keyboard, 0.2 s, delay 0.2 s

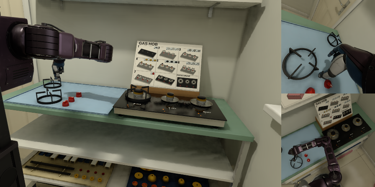R -468 290 1019, 8 99 -8, -59 11 80, 39, tips 13 4 105, 13 74 106, 5 36 63, -9 34 56, -18 33 51. Base. Camera 417, 2 33 94, 100 -6 0

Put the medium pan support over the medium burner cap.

> a16 f16 s1 x1
